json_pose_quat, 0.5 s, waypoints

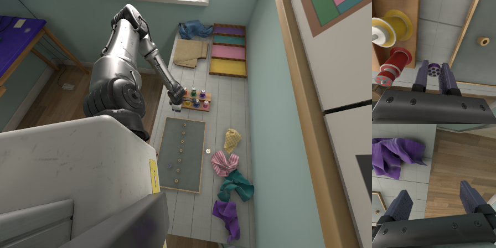R 293 -322 149, 0 0 -100, 0 -100 0, 94. L 200 457 69, 0 0 -100, -34 -94 0, 24. Head 79 69. Camera 171 55 815, 7 35 -93, 98 -20 0
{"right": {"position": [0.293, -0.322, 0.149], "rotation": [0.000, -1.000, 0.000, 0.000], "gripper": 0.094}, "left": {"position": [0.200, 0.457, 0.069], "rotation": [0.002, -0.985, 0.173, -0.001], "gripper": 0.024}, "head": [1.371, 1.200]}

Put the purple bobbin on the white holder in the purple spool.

{"right": {"position": [0.293, -0.321, 0.149]}, "left": {"position": [0.268, 0.487, 0.126], "rotation": [0.002, -0.988, 0.153, 0.000], "gripper": 0.014}}
